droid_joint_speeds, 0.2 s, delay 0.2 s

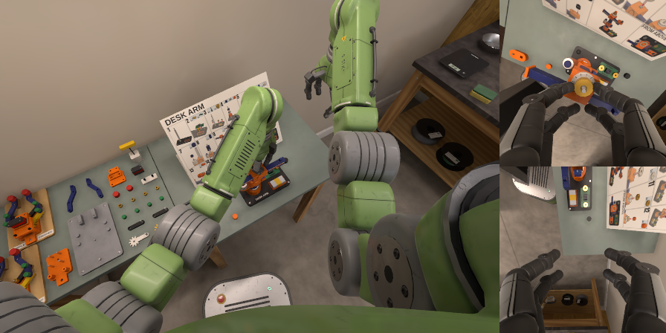R joints 14 13 79 22 118 149 85, 567 -325 338, 0 -1 -100, 94 33 0, 66, tips 19 -41 146, 18 41 147, -18 41 146, -18 -41 146. L joints -39 8 53 49 127 139 -60, 463 -113 223, 0 -1 -100, 70 -71 1, 25, tips 19 21 148, 18 -20 147, -18 -11 145, -18 11 145. Torso joints 842. Base. Camera 100 -15 871, 48 -9 -87, -19 -98 0

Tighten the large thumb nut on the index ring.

[0.00, 0.00, -0.01, 0.00, 0.00, 0.00, 0.00, 0.47, 0.000, 0.000, 0.000, 0.000, 0.000, 0.000, 0.000, 0.000, 0.000, 0.000, 0.000, 0.000, 0.06, -0.22, 0.42, -0.31, 0.13, -0.18, -2.08, 0.92, 0.000, 0.000, 0.000, 0.000, 0.006, -0.005, 0.000, 0.007, -0.006, 0.000, -0.007, -0.006, 0.000, 0.000, 0.000, 0.00]
